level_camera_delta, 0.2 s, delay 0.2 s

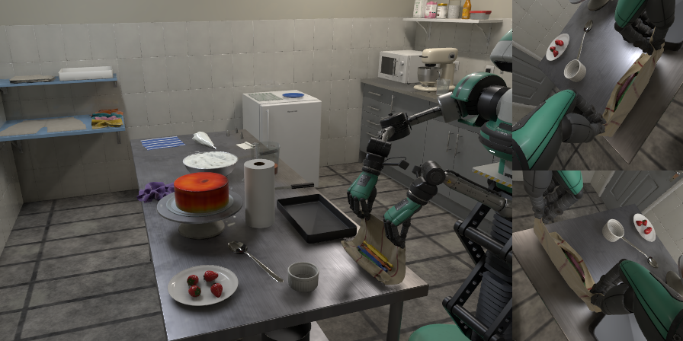R 349 631 1312, 16 98 13, -74 21 -64, 0, tips 13 43 124, 22 51 126, 4 51 125, -13 47 121, -27 49 109. L 405 628 1138, 21 98 -1, 97 -21 -9, 0, tips 14 -43 125, 21 -51 126, 3 -50 126, -12 -47 122, -28 -49 109. Base. Camera 1594, 0 34 94, 100 1 0

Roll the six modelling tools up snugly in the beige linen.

R492502497t506533483i497480490m501490494r500500500l500500500 L493503498t506466482i498521490m502511494l501499501 B500500500
